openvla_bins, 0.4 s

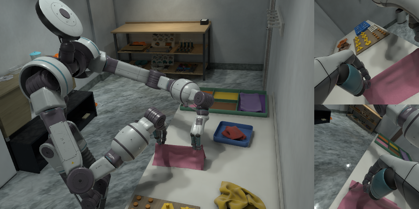R 17 209 1590, 7 90 44, 28 -44 85, 0, tips 22 56 150, 29 70 154, 6 66 152. L 214 223 1534, 8 89 45, 28 -46 84, 0, tips 23 -53 150, 29 -71 154, 6 -65 152. Base. Camera 1024, -7 -89 -45

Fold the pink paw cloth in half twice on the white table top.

125 107 107 128 128 128 0 128 128 128 128 128 128 128 128 128 125 108 107 128 128 128 0 128 128 128 128 128 128 128 128 128 128 128 128
